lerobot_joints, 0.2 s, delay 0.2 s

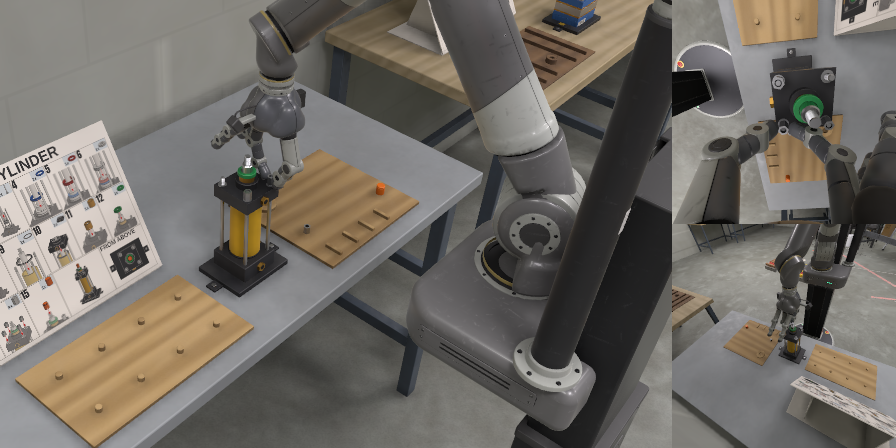R joints -20 26 -24 111 0 54 -18, 559 1 219, 0 0 -100, 99 -15 0, 12, tips 0 -20 176, 30 123 159, 0 16 178, -30 124 158. Torso joints 830. Base. Camera -254 967 1101, 44 -65 -62, -78 -62 10
{"j1.pos": -20.2, "j2.pos": 25.9, "j3.pos": -24.2, "j4.pos": 110.8, "j5.pos": 0.1, "j6.pos": 54.2, "j7.pos": -17.9, "grip.pos": 8, "thumb_x.pos": 0.0, "thumb_y.pos": -19.6, "thumb_z.pos": 175.9, "index_x.pos": 30.3, "index_y.pos": 122.7, "index_z.pos": 158.5, "middle_x.pos": 0.0, "middle_y.pos": 16.1, "middle_z.pos": 177.9, "ring_x.pos": -30.3, "ring_y.pos": 123.5, "ring_z.pos": 158.1, "t1.pos": 830.2, "forward.pos": 0.0, "left.pos": 0.0, "turn_left.pos": 0.0}

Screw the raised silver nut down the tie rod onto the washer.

{"j1.pos": -25.5, "j2.pos": 27.0, "j3.pos": -30.8, "j4.pos": 111.0, "j5.pos": 4.1, "j6.pos": 54.9, "j7.pos": 7.3, "grip.pos": 0, "thumb_x.pos": 0.0, "thumb_y.pos": -9.2, "thumb_z.pos": 172.2, "index_x.pos": 30.3, "index_y.pos": 118.2, "index_z.pos": 162.1, "middle_x.pos": 0.0, "middle_y.pos": 1.2, "middle_z.pos": 172.3, "ring_x.pos": -30.3, "ring_y.pos": 120.3, "ring_z.pos": 161.4, "t1.pos": 830.2, "forward.pos": 0.0, "left.pos": -0.1, "turn_left.pos": 0.0}
